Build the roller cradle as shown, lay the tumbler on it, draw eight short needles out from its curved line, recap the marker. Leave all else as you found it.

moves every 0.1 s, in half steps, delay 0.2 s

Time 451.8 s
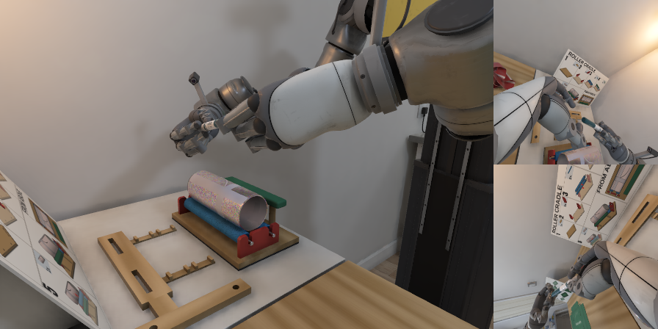C516 R482523386543477412433557453003t517540634i526559635m506560635r489546560e538545505 L501513352454526585579467552021t515475622i517423623m507453580r489456571e623487286

R501498504t495512496 L501498504
Rt495513495
Rt495513495i498496499
Rt495513495
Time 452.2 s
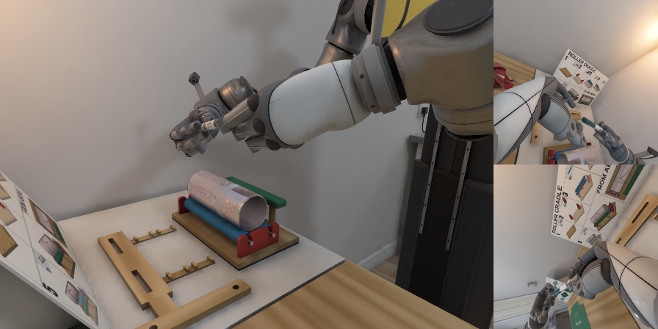C516 R482523387543477412433557453003t517540634i526559635m506560635r489546560e538545506 L500513353454525585579467552021t515475622i517423623m507453580r489456571e623488286

Rt495512496
Rt494512496i499494498
Rt494512496
Rt495512496i499495498 Lt500501501i500498502m500500501
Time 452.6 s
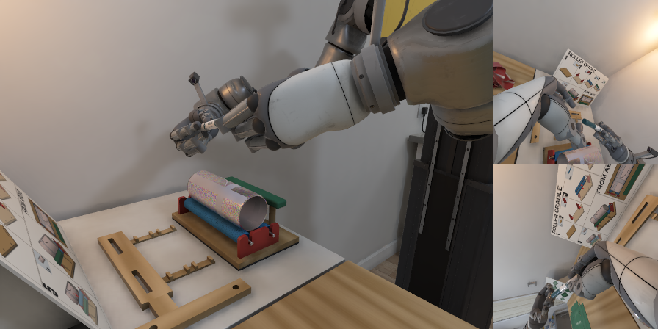C516 R482523387543477412433557453003t517541634i525560635m506560635r489546560e538545506 L500513353454525585579467552021t515475622i517423623m507453580r489456571e623488286

Rt495513495 Lt498507507i501490508m499499514
Rt495513495 Lt496519512i504477512m498487536
Rt495513495 Lt495527510i506471509m499456550
Rt495512496 Lt495526503i506478502m501442537
